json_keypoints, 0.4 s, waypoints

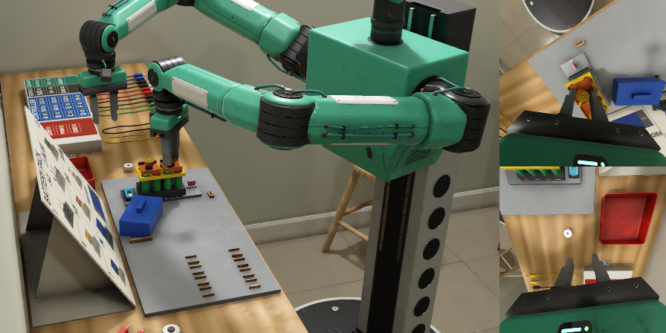R 547 -455 992, -1 1 -100, 99 -14 -1, 36. L 490 -233 959, -1 0 -100, 83 55 -1, 28. Camera 1294 1138 1767, -53 -71 -46, -81 59 3
{"right": {"points": [548.4, -456.6, 1111.7, 519.6, -451.3, 992.0, 575.3, -459.2, 991.4]}, "left": {"points": [491.1, -233.2, 1078.5, 509.6, -220.2, 958.3, 469.8, -246.4, 958.8]}}

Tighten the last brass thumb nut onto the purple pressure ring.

{"right": {"points": [548.3, -456.6, 1111.8, 519.5, -451.2, 992.1, 575.2, -459.1, 991.5]}, "left": {"points": [491.2, -232.7, 1078.5, 506.4, -222.1, 958.3, 473.4, -243.9, 958.7]}}
